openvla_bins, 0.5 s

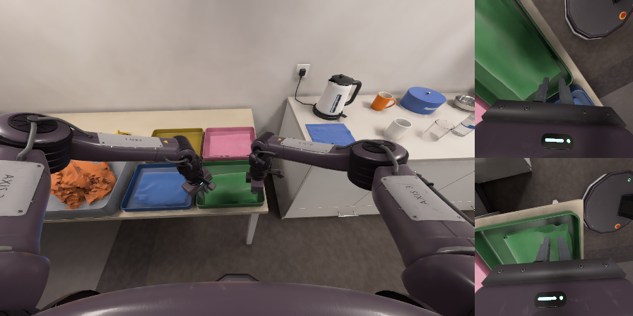R 77 143 770, -3 64 77, -5 77 -64, 15. L -146 154 736, 9 63 77, -64 63 -44, 20. Base. Head 0 50. Camera 748, 0 -64 -77

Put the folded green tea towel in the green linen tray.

127 145 140 127 126 125 0 128 128 128 128 128 128 47 128 128 128 128 128
